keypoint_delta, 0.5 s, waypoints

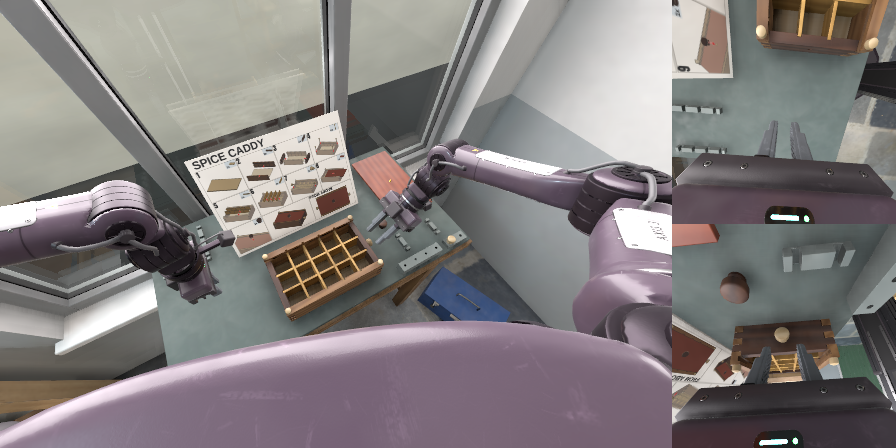R 114 621 349, -61 71 -34, 49 0 -87, 36. L -280 562 178, 0 100 0, 48 0 -88, 17. Base. Camera 711, 0 85 52, 100 0 0

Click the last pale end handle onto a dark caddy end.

R545455523552525449591526486 L500500500 B500500500
